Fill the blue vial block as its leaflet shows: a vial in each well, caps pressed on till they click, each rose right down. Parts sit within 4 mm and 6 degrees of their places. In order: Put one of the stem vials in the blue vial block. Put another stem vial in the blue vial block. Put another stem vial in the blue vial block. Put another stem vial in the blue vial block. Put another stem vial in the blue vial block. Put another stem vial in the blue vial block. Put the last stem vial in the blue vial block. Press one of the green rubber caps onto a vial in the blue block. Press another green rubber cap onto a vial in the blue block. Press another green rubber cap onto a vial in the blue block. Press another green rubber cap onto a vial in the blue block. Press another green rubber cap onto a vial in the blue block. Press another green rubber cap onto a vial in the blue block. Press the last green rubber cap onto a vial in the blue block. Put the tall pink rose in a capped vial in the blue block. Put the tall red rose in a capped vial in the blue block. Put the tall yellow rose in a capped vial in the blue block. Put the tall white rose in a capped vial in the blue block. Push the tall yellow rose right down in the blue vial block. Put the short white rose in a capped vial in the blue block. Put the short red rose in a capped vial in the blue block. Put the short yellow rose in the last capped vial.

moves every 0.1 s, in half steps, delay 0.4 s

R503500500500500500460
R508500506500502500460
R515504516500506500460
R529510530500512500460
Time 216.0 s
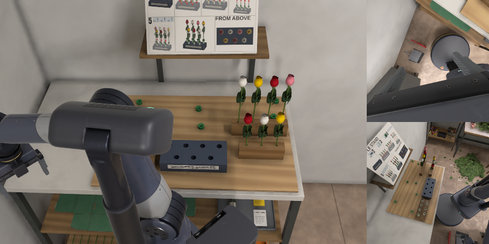C545 R380728417500600500575500566110e457642397

R545516543500518500460
R558520555500522500460
R561520560500522500463
R564520563500524500500
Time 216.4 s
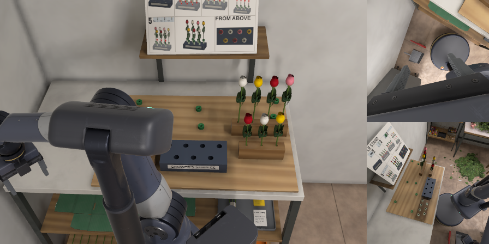C545 R382729419500600500577500564084e458642397

R564520561500524500500
R567520561501524499500
R567520561503524500500
R564520561501524501500
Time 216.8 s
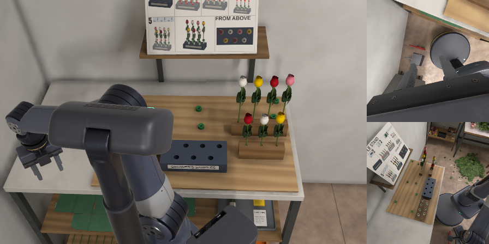C545 R394733431500600500586500551048e463641398

R563522562500524500500
R561524560501524499500
R563524559501524499500
R561522558501524499500
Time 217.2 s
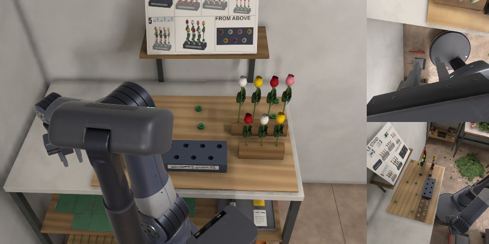C545 R408738445500600500594500534034e467641400

R563522556501524499500
R563522556501524499500
R560522553500522500500
R546518545500518500500
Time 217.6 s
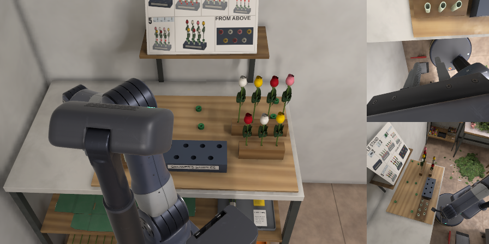C545 R421743458499600500599501516034e468641403

R533512532501512499500
R518504516501506499500
R508500506
R501500501
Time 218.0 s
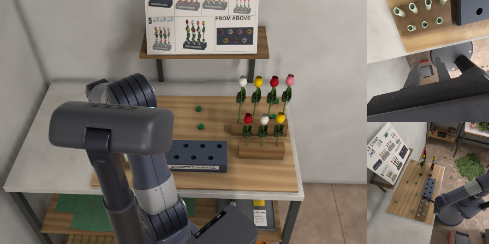C545 R433748470499600500600501499034e468642409

hold
hold
R501502501
R504508507
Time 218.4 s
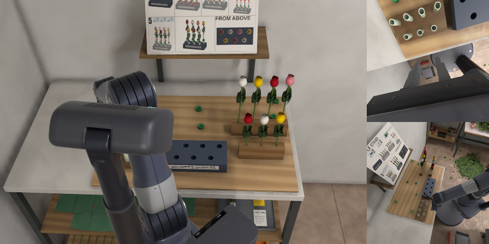C545 R437749474500600500600500494034e468642412

R511518514
R518526524
R522534529
R524538530
R525540529
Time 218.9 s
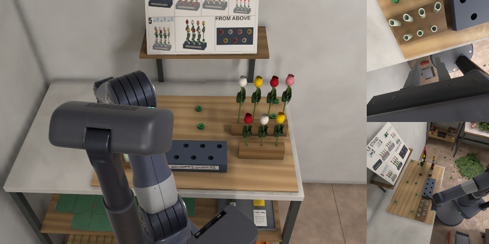C545 R437750474500600500600500495034e468643413

R525540529
R525540529
R525540529
R519532523
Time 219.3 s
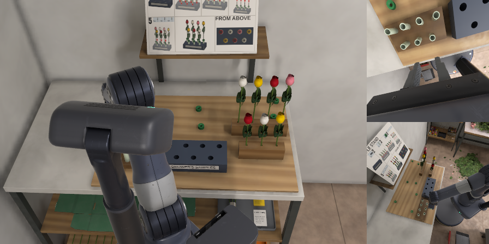C545 R441757481500600500600500495034e466645421

R514520517
R508510509
hold
hold
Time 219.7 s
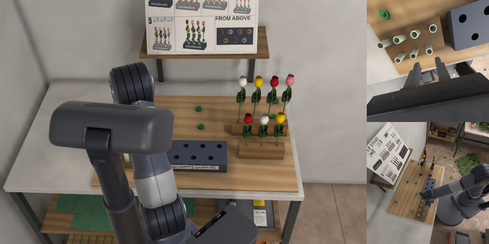C545 R446767487500600500600500495034e466649430

hold
hold
R500504497
R500510497
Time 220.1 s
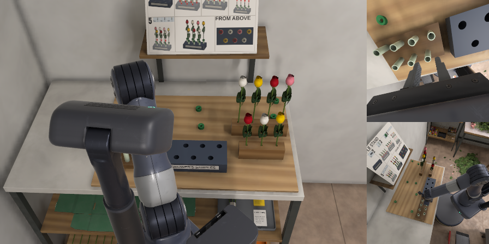C545 R448770490500600500600500495034e466651433

R499522499
R497530497
R497534497
R499536496
R499534496
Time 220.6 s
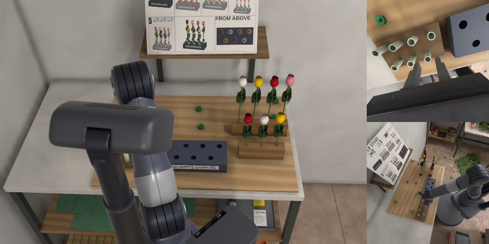C545 R448771489500600500600500495034e465651434

R499532496
R500524497
R501514499
R501506499
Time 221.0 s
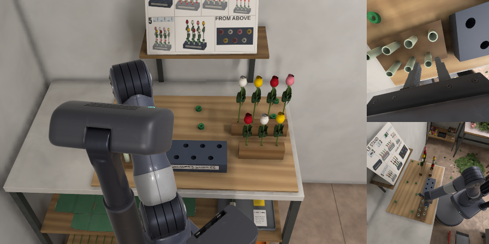C545 R447779489500600500600500495034e464654438

hold
hold
hold
hold
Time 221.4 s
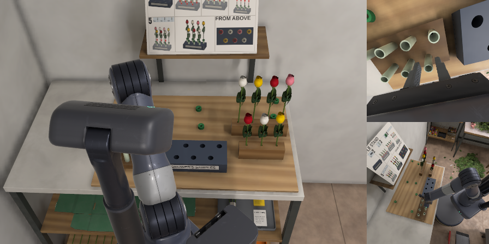C545 R447784488500600500600500495034e462656442

R501498499500502500494
hold
R501500499500500500494
R500500500500498500494
R500498500500500500494
R501498499500500500494
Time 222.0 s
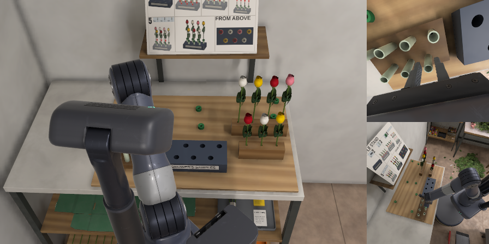C545 R447784488500600500600500494028e462656442

R501500499500500500494
hold
R500498500500500500494
hold
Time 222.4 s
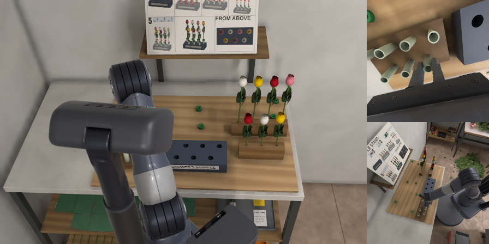C545 R447784488500600500600500494019e462656442

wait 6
R500492497
R500480497
R500464497
R501452499
R503446500
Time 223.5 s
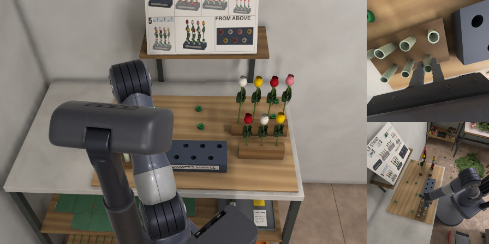C545 R447784488500600500600500494019e462656442

R507448502
R518460505
R531474512
R542488518
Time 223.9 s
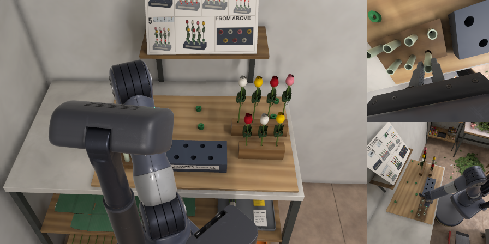C545 R447774488500600500600500494019e464652435

R551496521
R555500522
R555500522
R556500521
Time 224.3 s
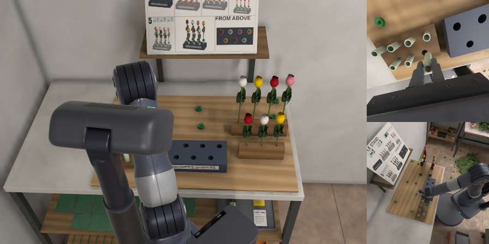C545 R452768490500600500600500494019e467650432

R558502519
R552502519
R545502518
R531506512
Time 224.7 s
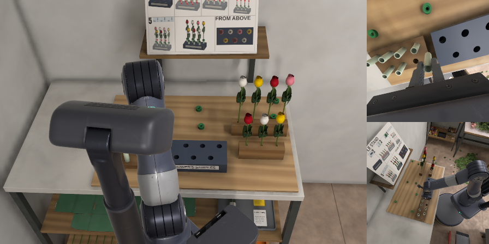C545 R464768495500600500600500494019e472651435

R517510506
hold
hold
hold
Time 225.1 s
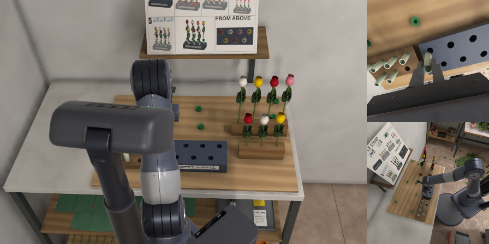C545 R474768500500600500600500494019e476652438

hold
R501504499
R500508500
R499514499
R499518499
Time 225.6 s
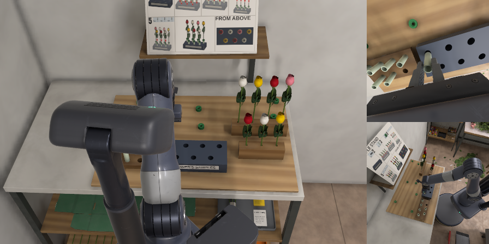C545 R476770500500600500600500494019e477653439

R500516500
R500510500
hold
hold
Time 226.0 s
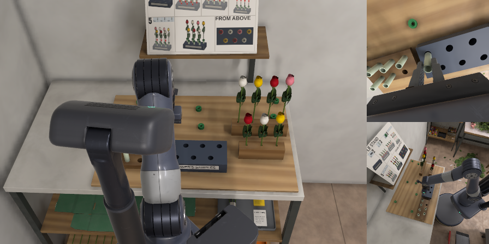C545 R475773500500600500600500494019e477654441

hold
R501502499
R501508499
R500516500
R500522500
R499524499
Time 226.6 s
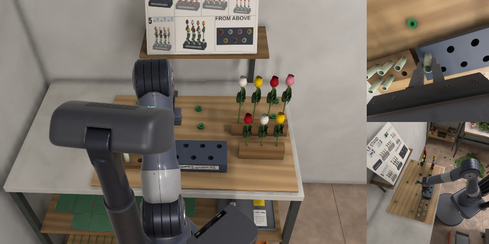C545 R475774500500600500600500494019e477655442

R499524499
R500518497
R500512497
R500506500
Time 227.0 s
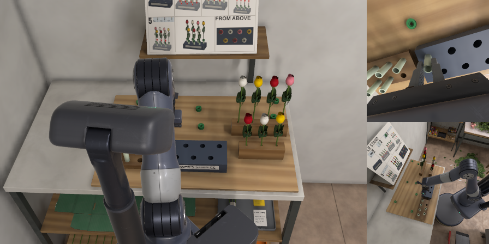C545 R475777500500600500600500494019e477656444

hold
hold
R501504499
R501506499
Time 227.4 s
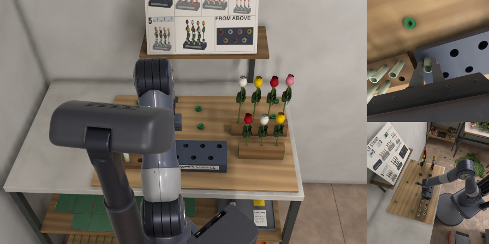C545 R475782500500600500600500494019e477658446

R501510499
R501512499
hold
hold
hold
